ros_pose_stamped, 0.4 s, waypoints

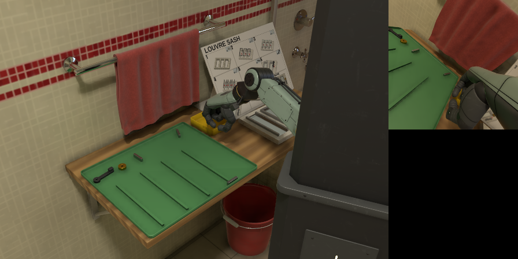R 351 420 73, 2 5 -100, 34 94 5, 0, tips 22 42 129, 24 71 131, 8 52 89, -14 48 79. Base. Camera -751 55 832, 77 32 -55, 38 -93 0
pose: {position: {x: 0.3510, y: 0.4203, z: 0.0734}, orientation: {x: 0.173, y: 0.985, z: 0.027, w: 0.006}}
gripper: {position: 0.0001}
thumb: {thumb_x: 0.0224, thumb_y: 0.0423, thumb_z: 0.1285}
index: {index_x: 0.0241, index_y: 0.0706, index_z: 0.1309}
middle: {middle_x: 0.0075, middle_y: 0.0525, middle_z: 0.0894}
ring: {ring_x: -0.0137, ring_y: 0.0485, ring_z: 0.0794}
base: {forward: 0.0000, left: 0.0000, turn_left: 0.000}

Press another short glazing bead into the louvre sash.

pose: {position: {x: 0.3410, y: 0.4285, z: 0.0736}, orientation: {x: 0.163, y: 0.986, z: 0.029, w: 0.004}}
gripper: {position: 0.0000}
thumb: {thumb_x: 0.0224, thumb_y: 0.0428, thumb_z: 0.1283}
index: {index_x: 0.0241, index_y: 0.0700, index_z: 0.1307}
middle: {middle_x: 0.0079, middle_y: 0.0528, middle_z: 0.0890}
ring: {ring_x: -0.0137, ring_y: 0.0486, ring_z: 0.0794}
base: {forward: 0.0010, left: 0.0000, turn_left: -0.003}
